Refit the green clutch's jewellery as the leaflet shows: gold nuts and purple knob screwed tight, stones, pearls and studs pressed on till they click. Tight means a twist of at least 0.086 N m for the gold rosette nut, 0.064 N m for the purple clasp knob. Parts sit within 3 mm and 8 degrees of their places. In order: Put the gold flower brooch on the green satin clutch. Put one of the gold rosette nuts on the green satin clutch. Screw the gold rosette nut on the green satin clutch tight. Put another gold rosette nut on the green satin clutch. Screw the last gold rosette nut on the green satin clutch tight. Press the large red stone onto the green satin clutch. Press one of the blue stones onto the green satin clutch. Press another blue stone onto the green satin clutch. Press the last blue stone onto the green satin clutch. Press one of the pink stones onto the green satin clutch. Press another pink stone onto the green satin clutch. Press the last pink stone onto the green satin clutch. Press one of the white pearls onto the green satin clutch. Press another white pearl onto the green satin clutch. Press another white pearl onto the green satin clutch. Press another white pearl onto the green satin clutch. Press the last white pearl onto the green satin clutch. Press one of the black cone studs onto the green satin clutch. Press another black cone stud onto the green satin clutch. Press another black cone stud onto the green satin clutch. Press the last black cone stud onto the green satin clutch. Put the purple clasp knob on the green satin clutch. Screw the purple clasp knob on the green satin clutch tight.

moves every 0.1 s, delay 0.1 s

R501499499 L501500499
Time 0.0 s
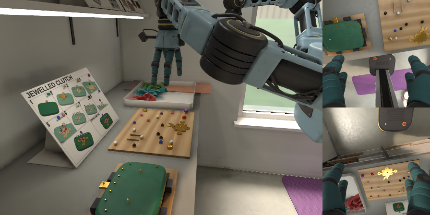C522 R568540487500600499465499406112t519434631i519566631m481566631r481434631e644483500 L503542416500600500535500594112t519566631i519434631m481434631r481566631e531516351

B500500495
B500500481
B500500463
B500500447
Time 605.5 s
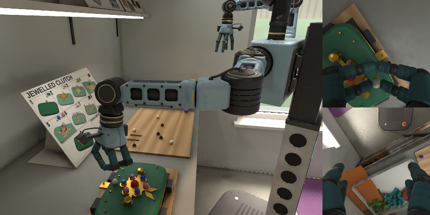C522 R588540577500600499438499422112t519434631i519566631m481566631r481434631e664484566 L463599374491599490432501573000t519506608i519494608m481487609r481513609e544541373

L496518475499508501500
L498521484499505501500
L500519492
L502515497
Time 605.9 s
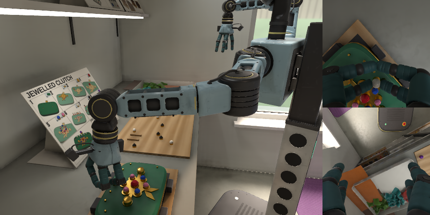C522 R588540577500600499438499422112t519434631i519566631m481566631r481434631e664483566 L461604364489599491440501580000t519506608i519494608m481487609r481513609e543542373

L502509499
hold
hold
hold
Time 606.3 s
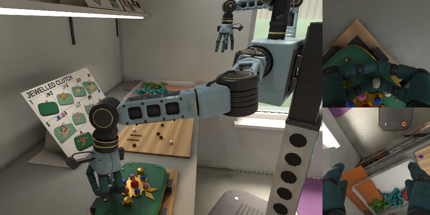C522 R588540577500600499438499422112t519434631i519566631m481566631r481434631e664483566 L461608363489599491440501580000t519506608i519494608m481487609r481513609e543542373

hold
hold
hold
L501498501
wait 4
L502500500
L502501500
L502502500
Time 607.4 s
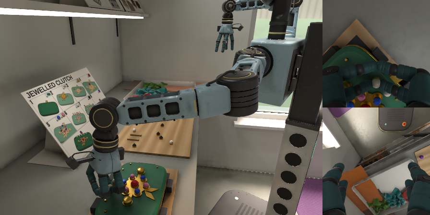C522 R588540577500600499438499422112t519434631i519566631m481566631r481434631e664483566 L461608364489599491440501580000t519506608i519494608m481487609r481513609e543542373

L501502500
L501502500
hold
hold
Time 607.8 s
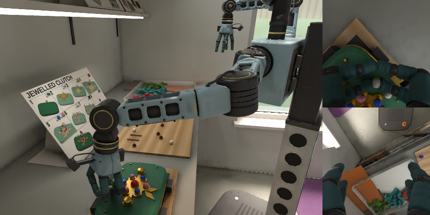C522 R588540577500600499438499422112t519434631i519566631m481566631r481434631e664483566 L461609364489599491440501580000t519506608i519494608m481487609r481513609e543542373

L501499500
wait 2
L501500500t500497498i500505497m500507496r500493496
L501502500t500495497i500507495m500509494r500491494
L501503500m500509494r500491494
L501504500m500509494r500491494
L501504500t500496497
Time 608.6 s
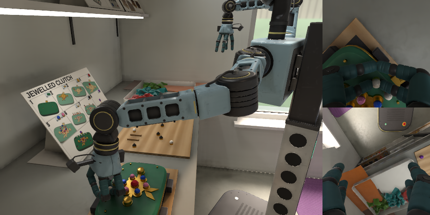C522 R588540577500600499438499422112t519434631i519566631m481566631r481434631e664483566 L461610364489599491440501580000t519506608i519495608m481488609r481512609e543542374

L501504500
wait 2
L501501500i500506496
L501499500t500497498i500505496m500507496r500493496
L501497500t500498498i500504497m500506497r500494497
